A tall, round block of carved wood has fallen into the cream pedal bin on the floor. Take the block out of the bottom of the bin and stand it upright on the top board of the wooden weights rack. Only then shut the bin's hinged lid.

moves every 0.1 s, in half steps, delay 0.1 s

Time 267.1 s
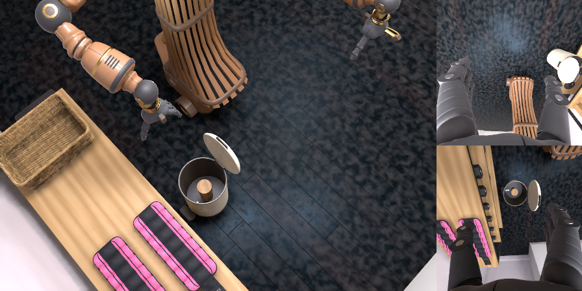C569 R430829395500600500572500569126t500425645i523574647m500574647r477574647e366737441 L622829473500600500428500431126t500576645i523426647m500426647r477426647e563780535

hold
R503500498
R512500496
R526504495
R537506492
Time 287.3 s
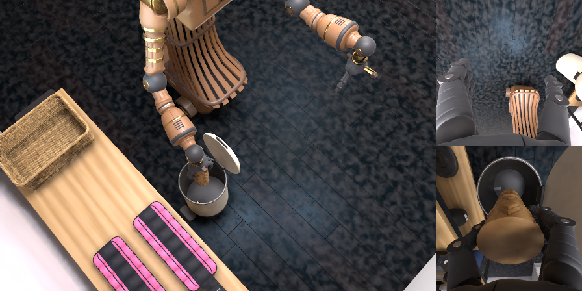C569 R456946388500600500572500569071t500457645i523540647m500545647r477537647e415863460 L622889473500600500428500431126t500576645i523426647m500426647r477426647e563841535

R498464501e503460500 L501466502e500460500
R500470500e504464499 L501472502e498466501
R500476500e503476500 L498480501e498476501
R501484502 L498488501
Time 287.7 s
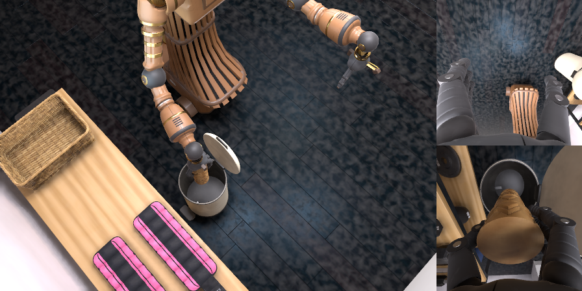C569 R456939388500600500572500569071t500457645i523540647m500545647r477537647e416856459 L622883473500600500428500431126t500576645i523426647m500426647r477426647e563833535

R501490502
R498494501 L500496500
R497494500
L498498501
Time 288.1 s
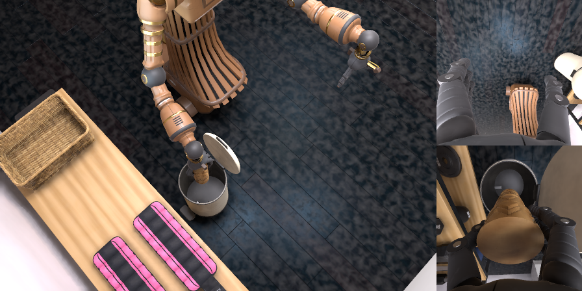C569 R456938388500600500572500569071t500457645i523540647m500545647r477537647e415856460 L622882473500600500428500431126t500576645i523426647m500426647r477426647e563833535

hold
hold
R500490500
R502482499
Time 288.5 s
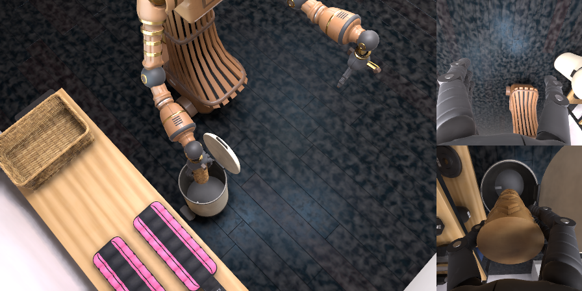C569 R455938388500600500572500569071t500457645i523540647m500545647r477537647e415856459 L622882473500600500428500431126t500576645i523426647m500426647r477426647e563833535

R501472502
R500462503
R498450501
R497442500
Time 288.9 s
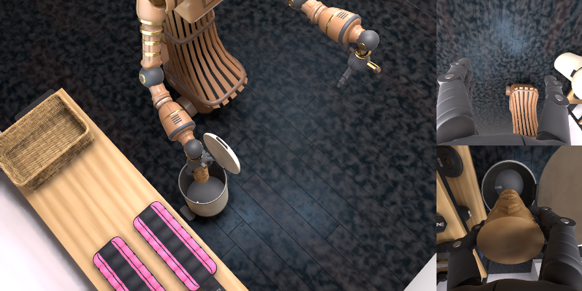C569 R456932388500600500572500569071t500457645i523540647m500545647r477537647e411855459 L622882473500600500428500431126t500576645i523426647m500426647r477426647e563833535

R500432500
R499424498
R497418500
R497414500
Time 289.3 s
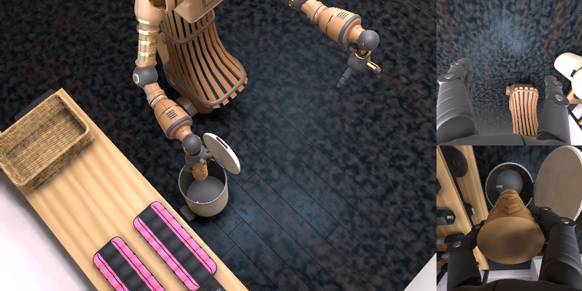C569 R455917388500600500572500569071t500457645i523540647m500545647r477537647e405852457 L622882473500600500428500431126t500576645i523426647m500426647r477426647e563833535

R499412498
R498412497
R495412496
R494412495
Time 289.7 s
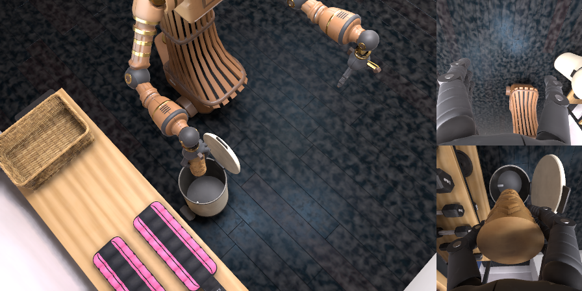C569 R455898387500600500572500569071t500457645i523540647m500545647r477537647e399846452 L622882473500600500428500431126t500576645i523426647m500426647r477426647e563833535

R491412495
R491410495
R488410491
R481412492
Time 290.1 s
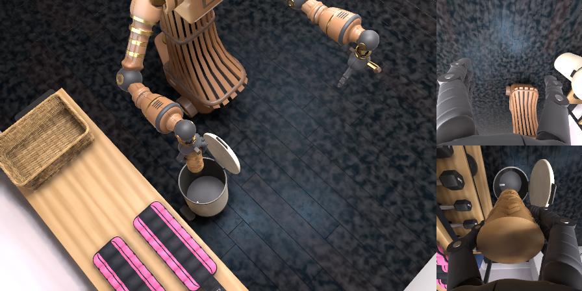C569 R453879386500600500572500569071t500457645i523540647m500545647r477537647e393837445 L622882473500600500428500431126t500576645i523426647m500426647r477426647e563833535

R476414488 L500496503
R471418482
R468426475
R461430469
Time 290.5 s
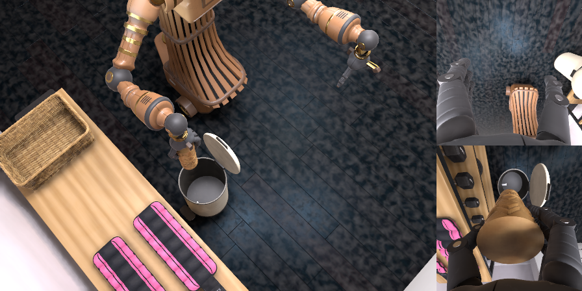C569 R447862382500600500572500569071t500457645i523540647m500545647r477537647e387824439 L622882473500600500428500431126t500576645i523426647m500426647r477426647e563833535

R451436467
R443444466
R436456463
R427468461
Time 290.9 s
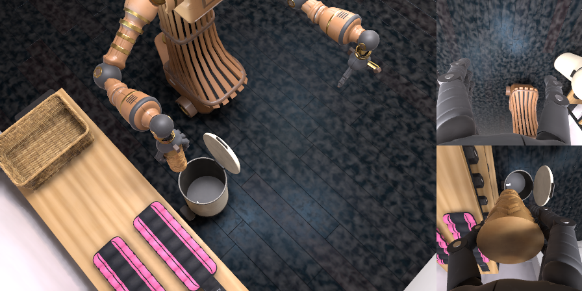C569 R436849374500600500572500569071t500457645i523540647m500545647r477537647e379810436 L622882473500600500428500431126t500576645i523426647m500426647r477426647e563833535

R424478461
R424482461
R424484461
R424486461
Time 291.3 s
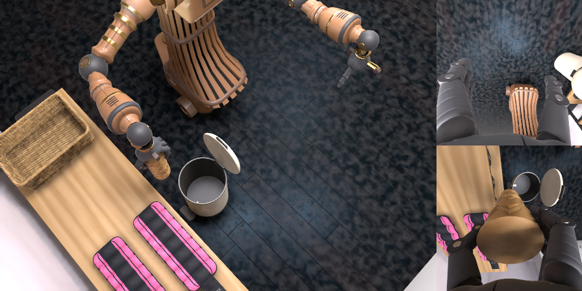C569 R419845365500600500572500569071t500457645i523540647m500545647r477537647e373798437 L622882473500600500428500431126t500576645i523426647m500426647r477426647e563833535

R427490461
R428492462
R426496464
R427500465
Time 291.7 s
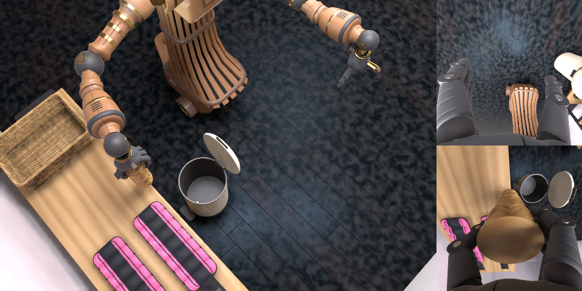C569 R402844356500600500572499569071t500457645i523540647m500545647r477536647e374797436 L622882473500600500428500431126t500576645i523426647m500426647r477426647e563833535

R431504467
R435508469
R445516475
R454522480
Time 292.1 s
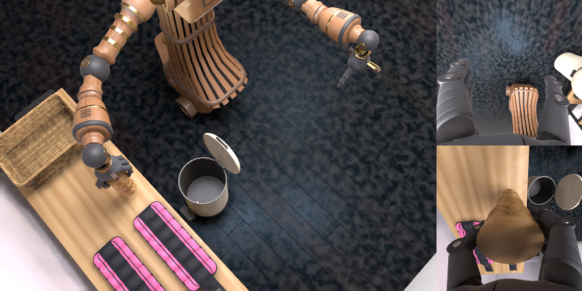C569 R387847349501600501572499569071t500457645i523539647m500545647r477536647e379801433 L622882473500600500428500431126t500576645i523426647m500426647r477426647e563833535

R470526488
R486528495
R494520499
R498512501
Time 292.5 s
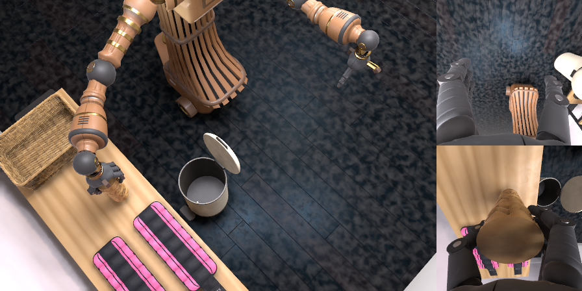C569 R381854346500600500572499569071t500457645i523539647m500545647r477536647e382803432 L622882473500600500428500431126t500576645i523426647m500426647r477426647e563833535

R501502502
hold
hold
hold
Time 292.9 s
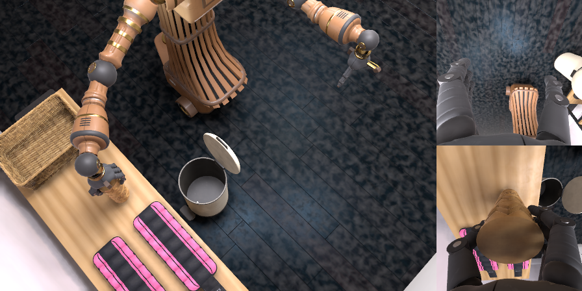C569 R382855346500600500572500569071t500457645i523539647m500545647r477536647e382804432 L622882474500600500428500430126t500576645i523426647m500426647r477426647e563833535

hold
hold
R495494504
R494494505
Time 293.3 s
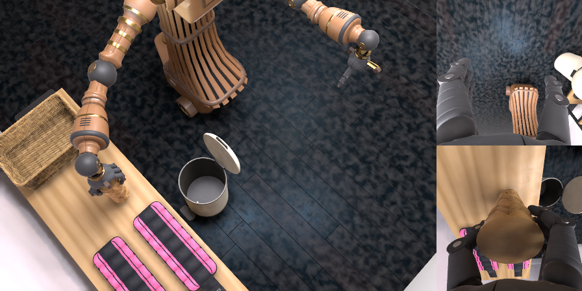C569 R381855346500600500572500569071t500457645i523539647m500545647r477536647e382803432 L622882473500600500428500431126t500576645i523426647m500426647r477426647e563833535

R498494504
R504496502 L501498504
hold
R501494502
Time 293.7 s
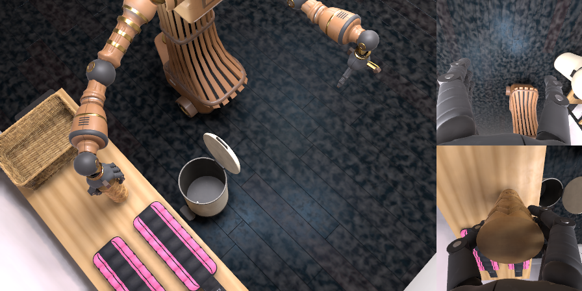C569 R381855346500600500572500569071t500457645i523539647m500545647r477536647e381803432 L622881473500600500428500431126t500576645i523426647m500426647r477426647e563833535

hold
R500498503
R500502503
R500504503
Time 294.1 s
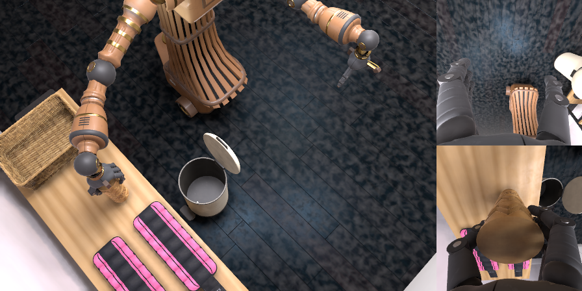C569 R381855347500600500572500569071t500457645i523539647m500545647r477536647e381803432 L622881473500600500428500431126t500576645i523426647m500426647r477426647e563833535

R501506502 L500500500
R501506502
R500506503
R498506501
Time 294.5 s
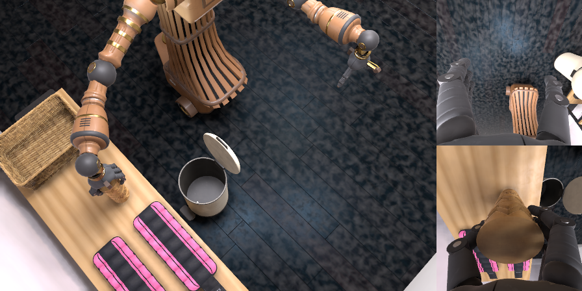C569 R381858347500600500572500569071t500457645i523539647m500545647r477536647e382804432 L622882473500600500428500431126t500576645i523426647m500426647r477426647e563833535

R498506501
R501502502
hold
R501500502
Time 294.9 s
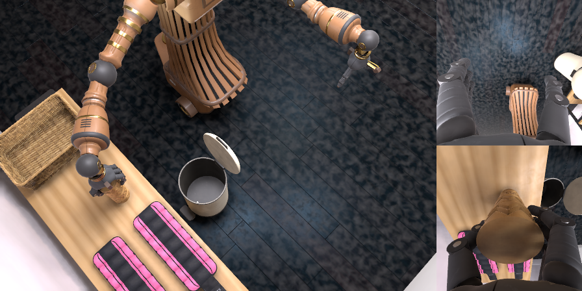C569 R381859347500600500572500569071t500457645i523539647m500545646r477536647e382805432 L622882473500600500428500431126t500576645i523426647m500426647r477426647e563833535

hold
hold
R498500501 L500496503
R498500501
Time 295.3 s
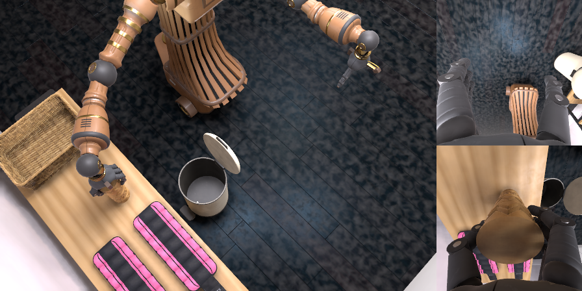C569 R381859347500600500572500569071t500457645i523539647m500545646r477536647e382805432 L621882473500600500428500431126t500576645i523426647m500426647r477426647e563833535

R502502499t500518498i500489499m500490500r500490499
Rt500502500i500499500m500499500r500499500
Rt500499500i500501500m500501500r500501500
R500502500t500498500i500503500m500503500r500503500
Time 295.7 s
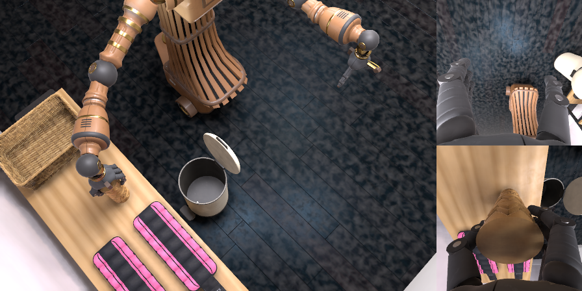C569 R381859347500600500572500569073t500455645i523540647m500546647r477537647e382805432 L622881473500600500428500431126t500576645i523426647m500426647r477426647e564833535

Rt500497500i500504500m500504500r500504500
Rt500494500i500509500m500507500r500511500
R498500501t500484500i500517500m500514500r500519500
R497498502t500478500i500522500m500521500r500521500
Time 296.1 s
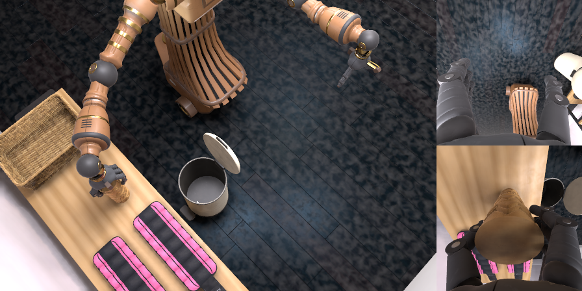C569 R381860347500600500572500569082t500451645i523546647m500551647r477544647e382805432 L622881473500600500428500431126t500576645i523426647m500426647r477426647e563833535

Rt500478500i500521500m500517501r500524500
Rt500486500i500515499m500510500
Rm500504499r500510499 L500500500
Rt500497500
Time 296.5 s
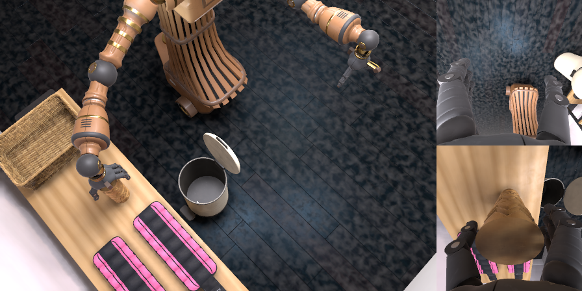C569 R381860347500600500572500569124t500429645i523570647m500570647r477570647e382805432 L622881473500600500428500431126t500576645i523426647m500426647r477426647e563833535

hold
Rm500501500
hold
hold
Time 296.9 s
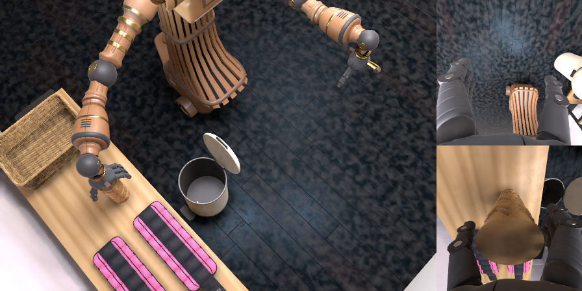C569 R381860347500600500572500569126t500427645i523571646m500572646r477571646e382805432 L622881473500600500428500431126t500576645i523426647m500426647r477426647e563833535

hold
hold
hold
hold
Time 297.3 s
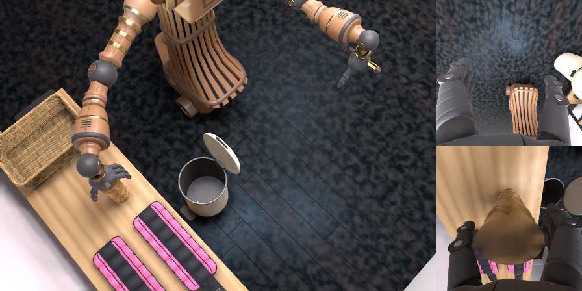C569 R381860347500600500572500569126t500426645i523571646m500572646r477571646e382805432 L622882474500600500428500431126t500576645i523426647m500426647r477426647e563833535

R503500500
hold
hold
hold
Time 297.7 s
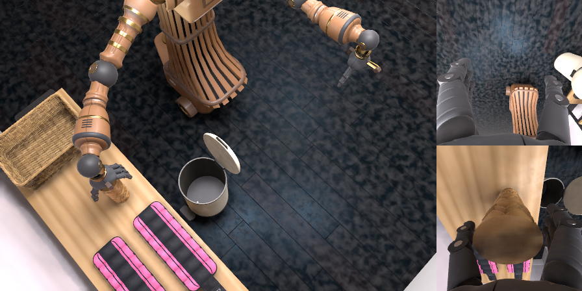C569 R381860346500600500572500569126t500427645i523571646m500572646r477571646e383805432 L622882473500600500428500431126t500576645i523426647m500426647r477426647e563833535

hold
R498492501
R498484501
R503472500 L500500503
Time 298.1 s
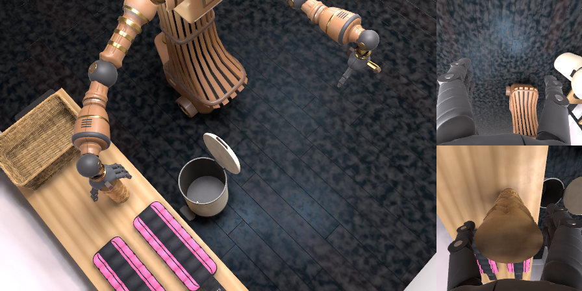C569 R381858347500600500572500569126t500427645i523571646m500572646r477571646e382805432 L622881473500600500428500431126t500576645i523426647m500426647r477426647e563833535

R503460500
R500448500
R503440500
R518436504
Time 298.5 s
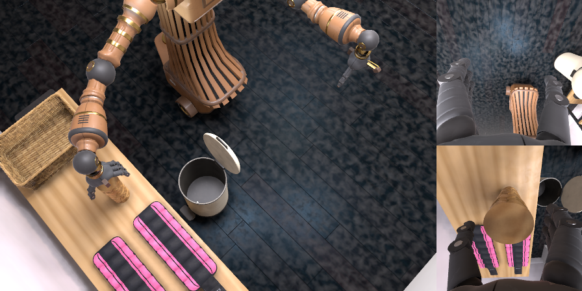C569 R382848346500600500572500569126t500427645i523571646m500572646r477571646e381801431 L622882473500600500428500431126t500576645i523426647m500426647r477426647e563833535

R536440507
R559458510
R577478514
R584494521
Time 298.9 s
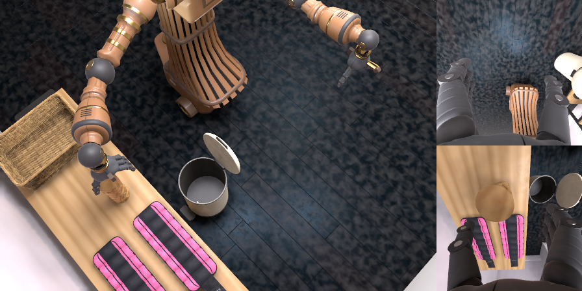C569 R394838349499600500572500569126t500427645i523572646m500572646r477571646e382801431 L622882474500600500428500431126t500576645i523426647m500426647r477426647e563833535

R584502526
R580508531
R578514535 L500498500
R576518539
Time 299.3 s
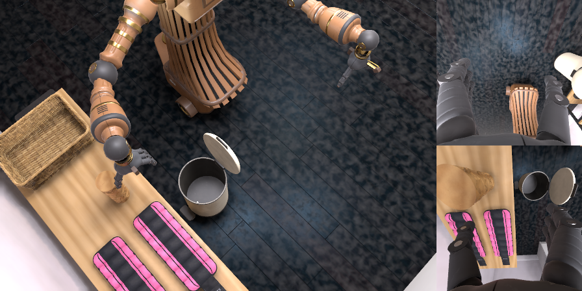C569 R412840355499600500572501569126t500427645i523572646m500572646r477571646e383806432 L622881473500600500428500431126t500576645i523426647m500426647r477426647e563833535

R573522542t500504500i500495500m500496500r500495500
R570526542i500494500m500495500
R569532543t500508499i500491500m500491500r500491500
R564538544t500510499i500489500m500488500r500490500 L498498501
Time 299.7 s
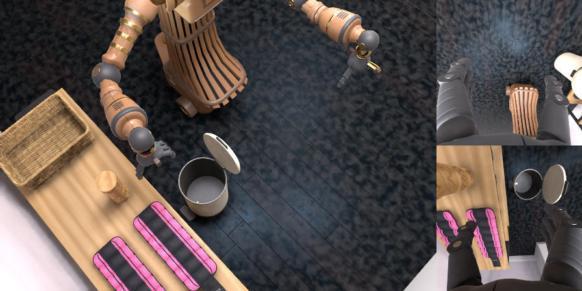C569 R428846365499600500572501569117t500431645i523565647m500566647r477565647e384812434 L621882473500600500428500431126t500576645i523426647m500426647r477426647e563833535

R562544543499500498500t500510500i500492500m500488500
R565546541t500508500i500488500m500489500r500488500
R563546542496500498500t500507500i500492500m500488500r500488500 L501500502
R558546546495500496500t500506500i500488500m500488500r500488500
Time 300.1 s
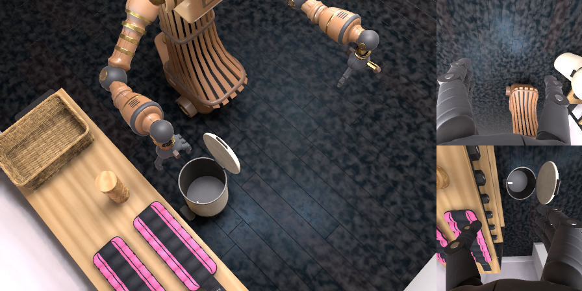C569 R443856374500600498573502569093t500441645i523553646m500552647r477552647e388822437 L622882473500600500428500431126t500576645i523426647m500426647r477426647e563833535

R552548548495500496500t500507500i500488500m500488500r500488500
R551548549493500498500t500508500i500488500m500488500r500488500
R551550549492500499500t500509500i500488500m500488500r500488500
R551552549492500499500t500510499i500488500m500488500r500488500
